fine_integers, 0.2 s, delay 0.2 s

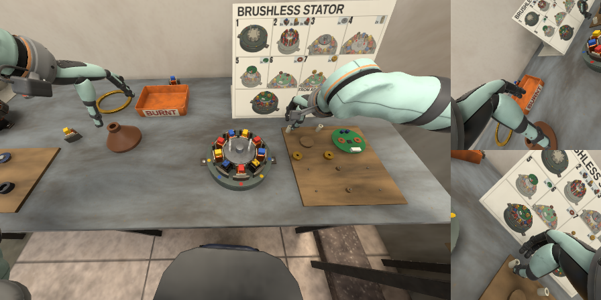R 537 -169 895, 0 0 -100, 100 7 0, 23, tips 12 22 105, 20 57 105, 4 58 105. L 463 267 1004, 0 0 -100, -97 26 0, 81, tips 13 10 103, 18 -89 104, 3 -90 105. Base. Head 3 41. Camera 216 5 1229, 54 4 -84, 6 -100 -2
53725,-16856,89471,-21422,-22964,-8,2270,1224,2220,10468,2046,5668,10531,449,5831,10511,46310,26675,100374,19142,-24872,-30,8060,1277,1036,10330,1780,-8906,10425,343,-8956,10524,0,0,0,587,7213

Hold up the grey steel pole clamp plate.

50288,-11981,94097,-22061,-22338,-12,3228,1284,1715,10460,2035,6127,10526,496,6247,10502,46307,26706,100368,19141,-24871,-26,8060,1277,1036,10330,1780,-8906,10425,343,-8956,10524,-1,1,-1,589,7225
